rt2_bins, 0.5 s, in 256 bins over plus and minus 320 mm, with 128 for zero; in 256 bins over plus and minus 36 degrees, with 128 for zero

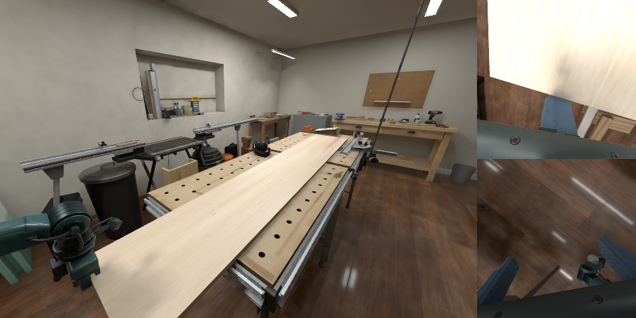R 281 -441 189, 20 -19 -96, -92 -36 -12, 110. L 350 460 7, 1 18 -98, -46 -87 -17, 0. Base. Head 11 20. Camera 118 20 458, 92 18 -35, 19 -98 0

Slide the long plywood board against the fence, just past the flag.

0 128 128 128 128 128 128 0 130 126 128 128 128 128 255 128 128 128 128 128
